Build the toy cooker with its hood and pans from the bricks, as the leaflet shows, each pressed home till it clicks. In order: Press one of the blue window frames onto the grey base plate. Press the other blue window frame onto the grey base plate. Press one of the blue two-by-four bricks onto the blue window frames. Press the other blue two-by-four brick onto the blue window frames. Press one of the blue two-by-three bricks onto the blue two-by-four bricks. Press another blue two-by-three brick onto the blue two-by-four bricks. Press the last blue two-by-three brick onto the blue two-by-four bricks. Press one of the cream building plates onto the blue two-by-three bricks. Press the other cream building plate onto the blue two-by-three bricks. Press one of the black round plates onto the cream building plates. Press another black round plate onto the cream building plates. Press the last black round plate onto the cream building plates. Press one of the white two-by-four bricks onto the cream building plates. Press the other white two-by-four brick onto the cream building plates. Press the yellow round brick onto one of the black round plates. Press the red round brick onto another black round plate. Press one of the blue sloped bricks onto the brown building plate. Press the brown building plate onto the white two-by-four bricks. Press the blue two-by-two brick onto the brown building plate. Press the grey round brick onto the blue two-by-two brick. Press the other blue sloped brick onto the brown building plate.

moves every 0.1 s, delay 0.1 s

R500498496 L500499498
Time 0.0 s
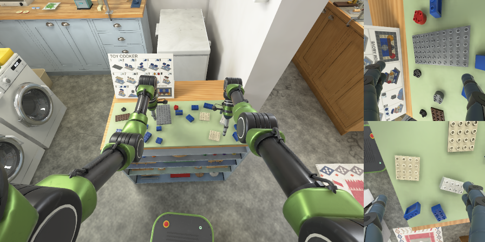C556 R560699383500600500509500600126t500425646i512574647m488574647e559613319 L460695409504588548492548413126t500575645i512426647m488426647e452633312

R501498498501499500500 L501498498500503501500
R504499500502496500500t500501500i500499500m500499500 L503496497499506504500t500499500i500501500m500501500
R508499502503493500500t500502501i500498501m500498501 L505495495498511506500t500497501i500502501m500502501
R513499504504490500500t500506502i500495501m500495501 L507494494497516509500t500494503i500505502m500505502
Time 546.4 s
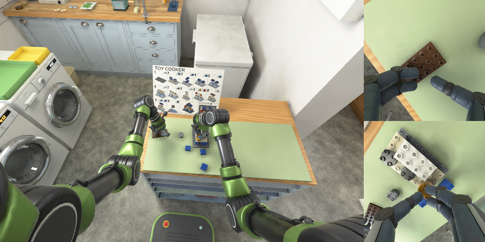C556 R523692360500600500570500429003t500489645i512510647m488510647e551654264 L468712372500600500582500443018t500518630i512483630m488482631e449645296

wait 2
R499501500
R498503501499499499500
R499506501
R500508500
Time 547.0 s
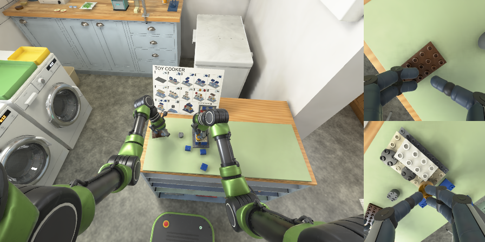C556 R522693360500600499570499429003t500489645i512510647m488510647e551654264 L468712372500600500582500443018t500518630i512483630m488482631e449645296

R501509499
R501512499
R501513498
R501513498500500500500
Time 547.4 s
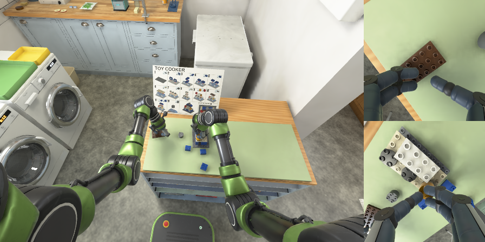C556 R523694361501600500571499429001t500489645i512508645m488508645e551654266 L468712372500600501582500443018t500518630i512483630m488482631e449645297

Ri500503502m500503502
R500512499i500503502m500503502
Rt500503499i500500501m500500501
Rt500505498i500499500m500499500
Rt500505498i500498500m500498500
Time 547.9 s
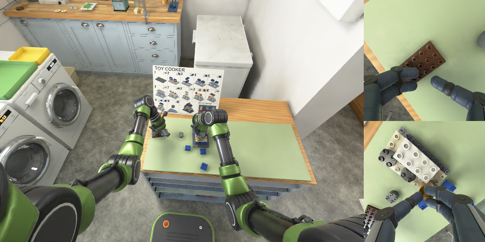C555 R523695362501600500571500429000t500490645i512507645m488508645e551654267 L468712373500600501582500443018t500518630i512483630m488482631e449645298

Rt500505498i500498500m500498500
Rt500505498i500498500m500498500
hold
R503507495
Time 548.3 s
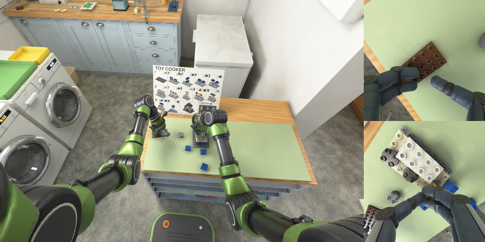C556 R522695362500600500571500429000t500494642i512504644m488504643e551654265 L468712372500600501582500443018t500518630i512483630m488482631e449645297

R503503495m500501501
R503499495
R502495496t500501500i500501501
R501491497
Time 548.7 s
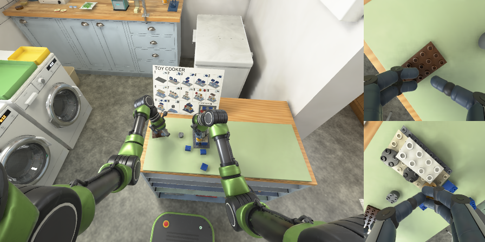C556 R522695361500600500571500429000t500494643i512504644m488505644e551654265 L468712372500600500582500443018t500518630i512483630m488482631e449645296

R501487497t500500501i500501501m500501501
R500485498t500498501i500503501m500503501
R500485499t500490502i500511502m500511502
R500488499t500481502i500519502m500519502
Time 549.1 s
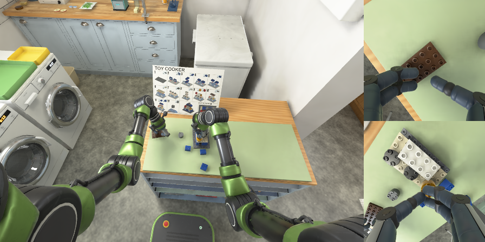C556 R522690360501600500571499429001t500491644i512509646m488509645e551654265 L468712372500600501582500443018t500518630i512483630m488482631e449645296

Rt500480501i500519501m500519501
hold
hold
Ri500503500
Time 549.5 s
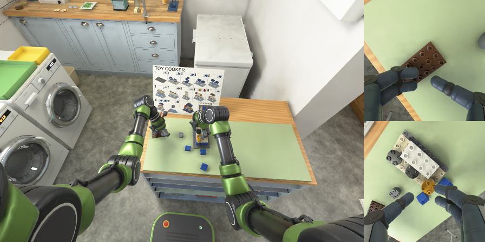C556 R522689360501600499571499429038t500472645i512527647m488527647e551654265 L468712372500600500582500443018t500518630i512483630m488482631e449645296

hold
R501499500
R505497502500497500500
R510494506500492500500
R516492510500486500500
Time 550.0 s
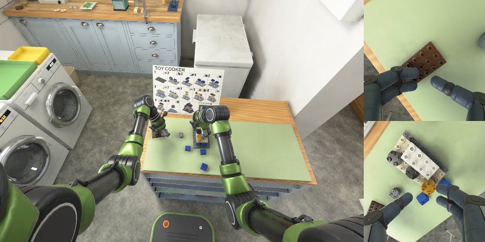C556 R524688361501600499573499432039t500471645i512528647m488528647e551653267 L468712372500600500582500443018t500518630i512483630m488482631e449645296

R522492513500482500500
R526495515500479500500
R528498516500478501500
R528501516500478501500
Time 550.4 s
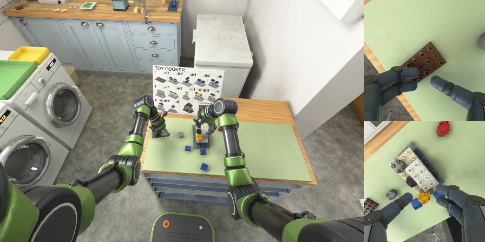C556 R530687365501600499585499447040t500471645i512528647m488528647e552652271 L468712372500600500582500443018t500518630i512483630m488482631e449645296

R527502515500478500500
R526505514500478500500
R526507514500478500500
R527509514500478500500
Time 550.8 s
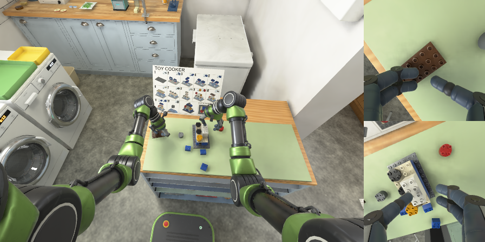C556 R539688371501600500596499470040t500471645i512528647m488528647e555648280 L468712372500600501582500443018t500518630i512483630m488482631e449645296

R527511514500478500500
R528516514500478500500
R528523514500478500500
R527532513500480500500
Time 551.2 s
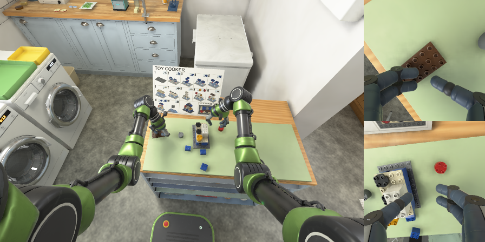C556 R550694377500600500600500499040t500471645i512528647m488528647e560642290 L468712372500600501582500443018t500518630i512483630m488482631e448645296

R525539511501482500500
R519538508501485500500
R513531506501489500500
R507518504
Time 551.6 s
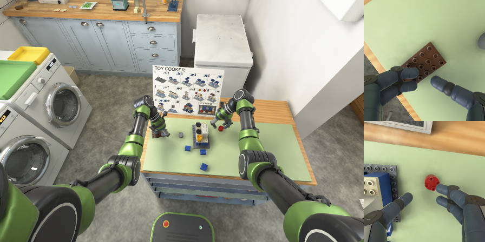C556 R556705380500600500599500516040t500471645i512528647m488528647e563637297 L468712372500600501582500443018t500518630i512483630m488482631e448645295

R502508501500497500500
hold
hold
hold
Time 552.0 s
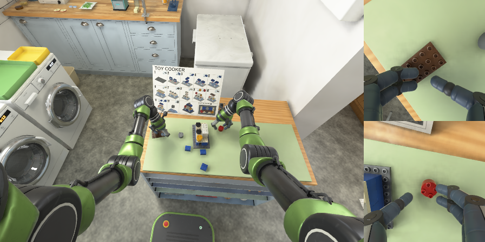C556 R557709381500600500598500520040t500471645i512528647m488528647e564634300 L468712372500600500582500443018t500518630i512483630m488482631e448645295

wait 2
R505501502500494499500
R508503504500489499500
R508506504
R505508501500494500500
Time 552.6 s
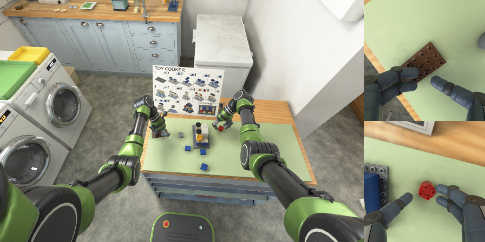C556 R559710383501600500596499528040t500471645i512528647m488528647e565630305 L468712372500600501582500443018t500518630i512483630m488482631e448645296

R502510499
R500509498
R500507499
R499505499
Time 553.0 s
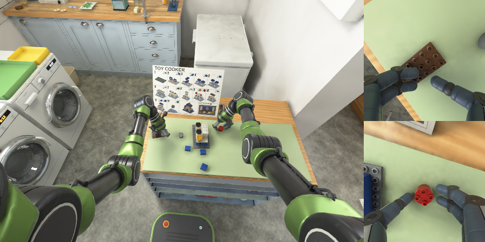C556 R560713383501600500595499530040t500471645i512528647m488528647e565627307 L468712371500600501582500443018t500518630i512483630m488482631e448645295

R500503499
hold
hold
hold
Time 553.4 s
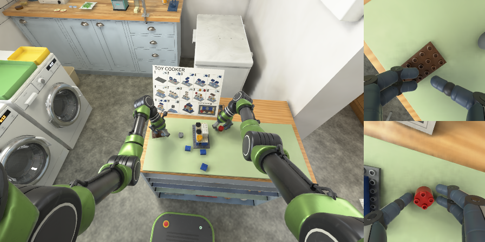C556 R560714383501600500595499530039t500471645i512528646m488528647e565626309 L468712372500600500582500443018t500518630i512483630m488482631e448645295

hold
Rt500504500i500495500m500495500
hold
Rt500504500m500495500
Rt500504500i500495500m500495500
Rt500504500i500495500m500495500
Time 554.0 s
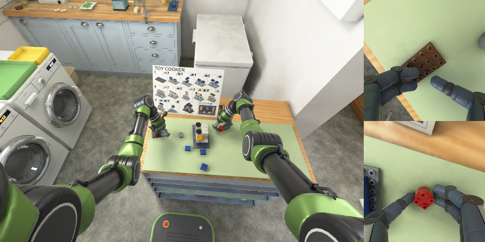C556 R560714383501600500595499530031t500475645i512523646m488523646e565626309 L468712372500600500582500443018t500518630i512483630m488482631e448645295

Rt500504500i500495500m500495500
Rt500499500i500495500m500501500
Ri500498500m500501500
Rt500503499i500498499m500497499
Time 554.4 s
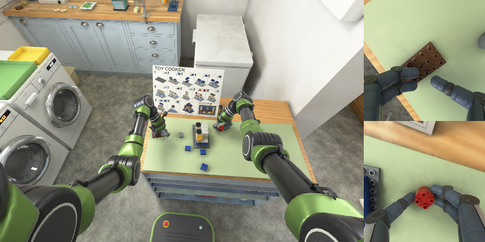C556 R560714383501600500595499530027t500476645i512519647m488521647e565626309 L468712372500600501582500443018t500518630i512483630m488482631e448645296

R499498498t500508498i500497498m500494498
R498496498
R498493498i500496499m500495499
R499491498
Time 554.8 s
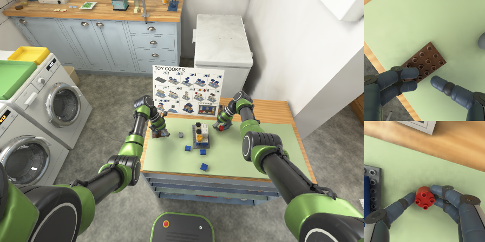C556 R560714383501600500595499530024t500478645i512519646m488520646e565626308 L468712372500600500582500443018t500518630i512483630m488482631e448645295

hold
R500495497
hold
hold
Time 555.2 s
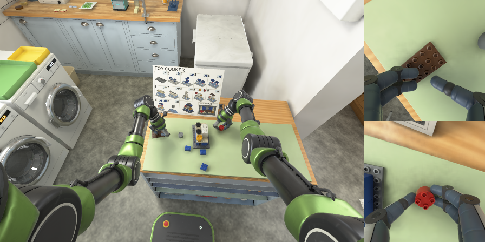C556 R560712383501600500595499530024t500478645i512519646m488520647e565628307 L468712372500600501582500443018t500518630i512483630m488482631e448645295

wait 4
R499498498
hold
hold
hold
R498490499
R496480500500499500500
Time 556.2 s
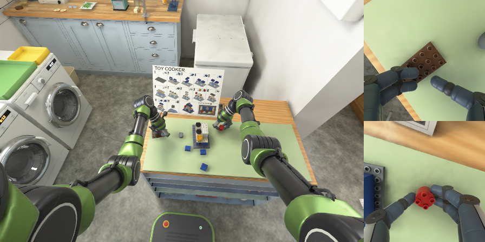C556 R559712383501600500595499530024t500478645i512519646m488520647e565628306 L468712372500600500582500443018t500518630i512483630m488482631e448645295

R491467501501496500500
R484459502501494500500
R475456503500491500500
R468457504500488499500
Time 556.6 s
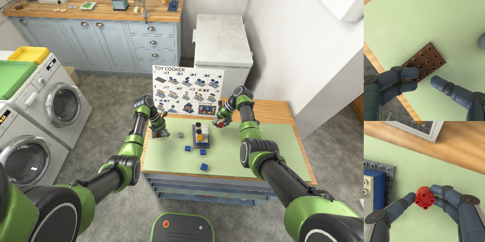C556 R556701384501600501594499535024t500478645i512519646m488520647e562631304 L468712371500600500582500443018t500518630i512483630m488482631e448645295

R460465505500485499500
R455475505500483499500
R451485502499482499500
R449493498499481499500
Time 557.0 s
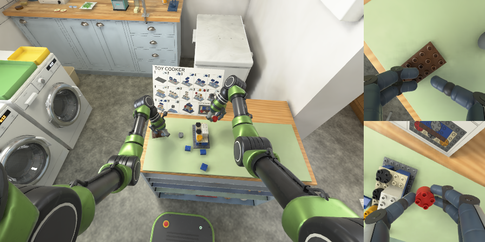C556 R543690386502600501586498550024t500478645i512519646m488520647e555627308 L468712372500600500582500443018t500518630i512483630m488482631e449645295

R450502493500481500500
R454510490500482500500
R466518489500487500500
R480521491500492500500
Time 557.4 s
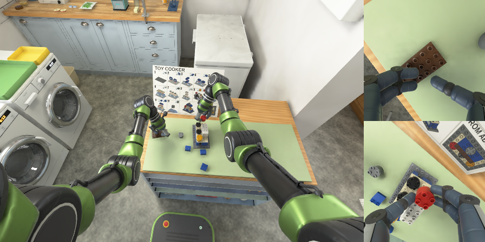C556 R528691385502600501575498566024t500478645i512519646m488520647e549625309 L468712371500600500582500443018t500518630i512483630m488482631e449645295

R491516494
hold
hold
hold
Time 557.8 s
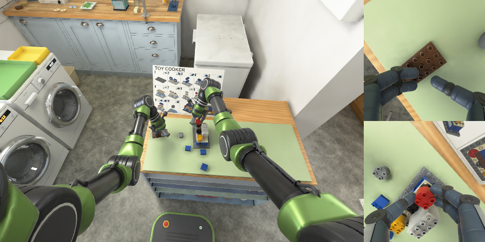C556 R523697383502600501570498571024t500478645i512519646m488520647e546624310 L468712371500600500582500443018t500518630i512483630m488482631e449645295

hold
hold
R502500499
R503501499
R503501499
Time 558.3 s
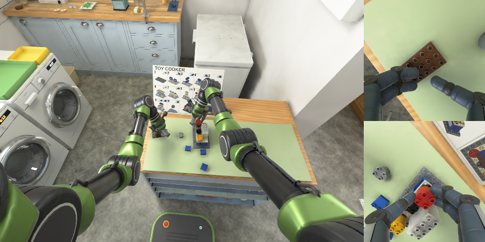C556 R523697383502600501570498571024t500478645i512519646m488520647e546624310 L468712372500600500582500443018t500518630i512483630m488482631e449645295

R503502498
R502502499
hold
R501500499
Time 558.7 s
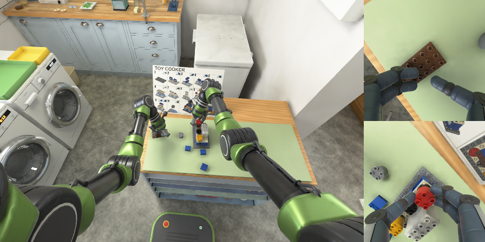C556 R524698383502600501570498571024t500478645i512519646m488520647e546623311 L468712371500600500582500443018t500518630i512483630m488482631e449645295

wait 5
R501499498
hold
hold
R500500497
R500501497
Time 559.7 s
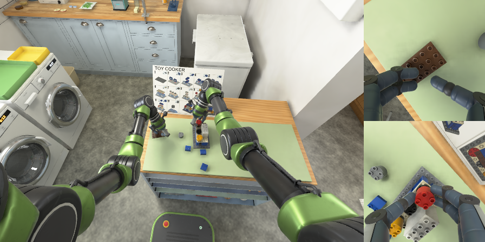C556 R524698383502600501570498571024t500478645i512519646m488520647e546623311 L468712371500600500582500443018t500518630i512483630m488482631e449645295

hold
hold
Rt500505499m500494498
hold
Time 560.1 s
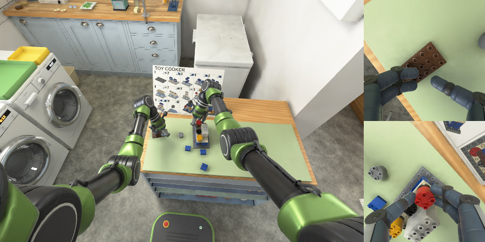C556 R524699383502600501570498571024t500478645i512519646m488520647e546623311 L468712371500600500582500443018t500518630i512483630m488482631e449645295

hold
R501498498499500499500
hold
R501499498
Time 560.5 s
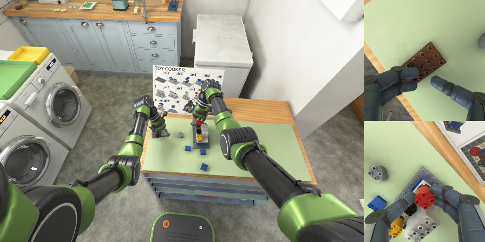C556 R524699383503600500570498571024t500478645i512518646m488520646e546623311 L468712371500600500582500443018t500518630i512483630m488482631e449645295

R500500498
R500501498
R501501498
R501501498
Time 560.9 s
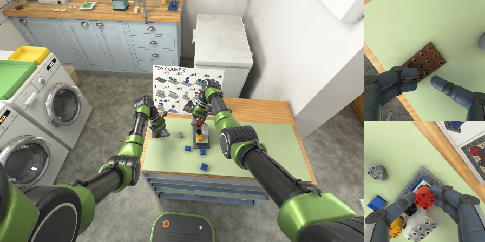C556 R524699383503600500570498571024t500478645i512518646m488520646e546622312 L468712372500600501582500443018t500518630i512483630m488482631e449645295

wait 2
Rt500504499i500497499m500496499
Rt500501500i500499500m500499500
Rt500499500i500501500m500501500
Rt500498500i500502500m500502500
Rt500497500i500504500m500503500
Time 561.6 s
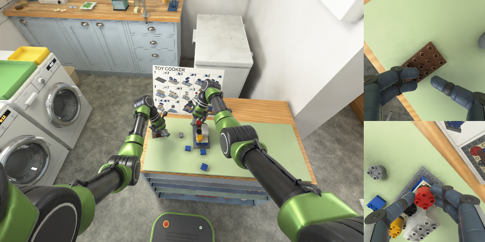C556 R524699383503600500570498571026t500476645i512519646m488521646e546622312 L468712372500600500582500443018t500518630i512483630m488482631e449645296

Rt500496500i500504500m500504500
Rt500497500i500505500m500504500
Rt500499500i500504500m500503500
Rm500502500
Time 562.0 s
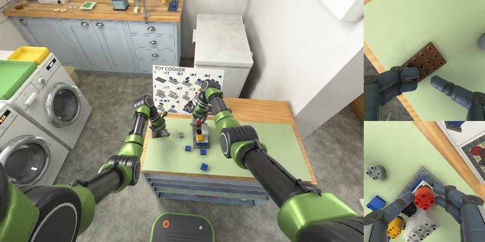C556 R524700383503600500570498571036t500473645i512526646m488526647e546622312 L468712371500600500582500443018t500518630i512483630m488482631e449645295

hold
R500499498i500501500
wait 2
R500492497
R500485497
R500479496500500501500
R500479496t500504500i500496500m500496500
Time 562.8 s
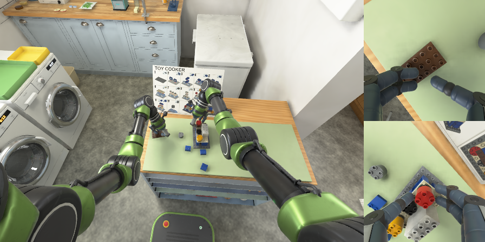C556 R524697383503600500570498571036t500473645i512526646m488526647e546624310 L468712371500600500582500443018t500518630i512483630m488482631e449645295

R500484496501501502500t500505500i500495500m500495500
R500491496501501503500t500505500m500495500
Rt500505500i500495500m500495500
R501498497500500501500t500505500i500495500m500495500
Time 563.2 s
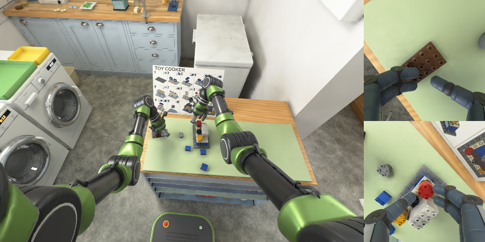C556 R524692382501600501571499570027t500478645i512522646m488521647e547627308 L468712372500600500582500443018t500518630i512483630m488482631e449645295

Rt500505500m500495500
R500499498t500505500i500495500m500495500
Rt500505500i500495500m500495500
Rt500505500i500495500m500495500
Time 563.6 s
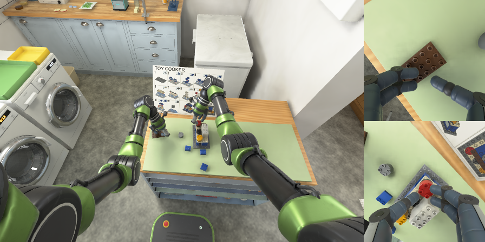C556 R524692381500600501571499570016t500483645i512517646m488516647e547627308 L468712371500600500582500443018t500518630i512483630m488482631e449645295

Rt500505500i500495500m500495500
Rt500501500i500498500m500499500
Rt500504498i500497499m500496499
Rt500501500i500498500m500498500
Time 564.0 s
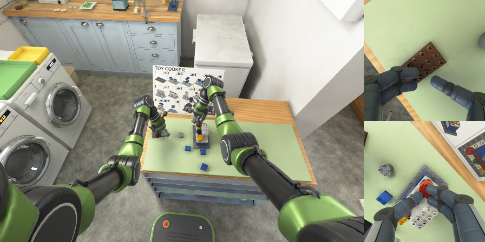C556 R524692382500600501571499570003t500490644i512511646m488510646e547627308 L468712371500600500582500443018t500518630i512483630m488482631e449645295

R501500499t500503499i500498499m500497499
R501502499t500506498i500496498m500496498
R501505500t500508497i500494498m500494498
R501507500t500498501i500501501m500501501
R501508500i500502502m500503502
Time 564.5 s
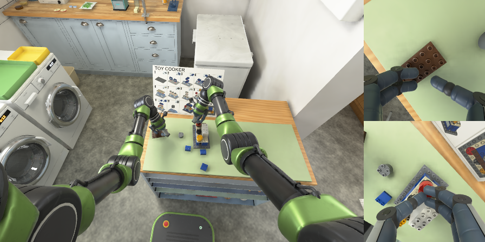C556 R524693382500600500571499571000t500495643i512507645m488506645e547626308 L468712372500600500582500443018t500518630i512483630m488482631e449645295

R502509500t500494502i500503502m500504502
R502512500t500495502i500503502m500505502
R503513500t500495502i500504502m500506502
R503513500t500494503i500505502m500506503
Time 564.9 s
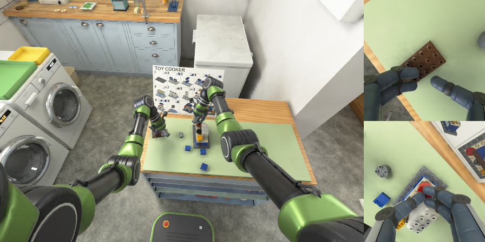C556 R524695383500600501571499571000t500492644i512507645m488506645e547625311 L468712372500600501582500443018t500518630i512483630m488482631e449645296

Rm500507503
Ri500504502m500505503
R502513499t500499501i500500501m500501501
Rt500501500i500499500m500500501
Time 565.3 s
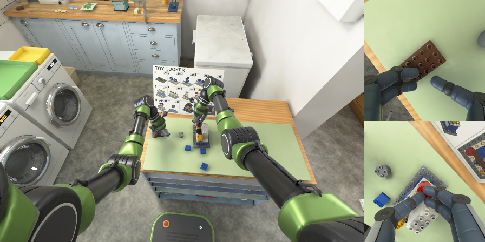C555 R525695385500600501571500571000t500491644i512506645m488506645e547623313 L468712373500600501582500443018t500518630i512483630m488482631e449645298

R502513498500500500500
Rm500501500
R501513497
hold
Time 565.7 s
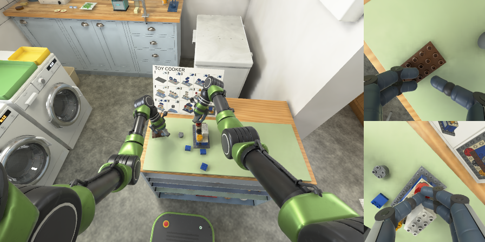C556 R525695384500600501571499571000t500493643i512502643m488502642e547623312 L468712372500600501582500443018t500518630i512483630m488482631e449645297

Rm500504503
R499509495t500501500
R498506494
R498501493
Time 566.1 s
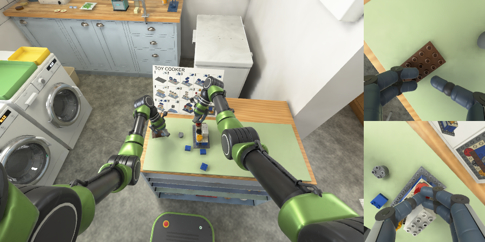C556 R525695384500600501571499571000t500493643i512502642m488502642e547623312 L468712372500600501582500443018t500518630i512483630m488482631e449645297

R497495493
R497491493
R498491495
R499493496t500496502i500504502m500505502
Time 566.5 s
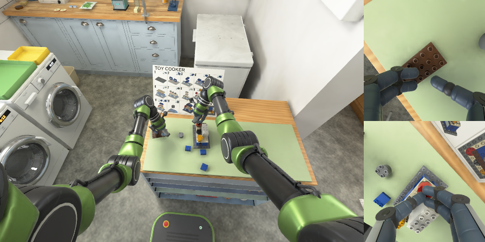C556 R524693382500600500571500571000t500493643i512506645m488505645e547626308 L468712371500600500582500443018t500518630i512483630m488482631e449645295

Rm500504502
R500498498
hold
hold
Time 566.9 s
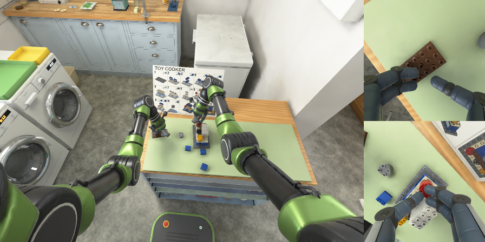C556 R524692382500600501571500571002t500490645i512509647m488509647e547626308 L468712372500600501582500443018t500518630i512483630m488482631e449645296

hold
hold
R500499499
hold
hold
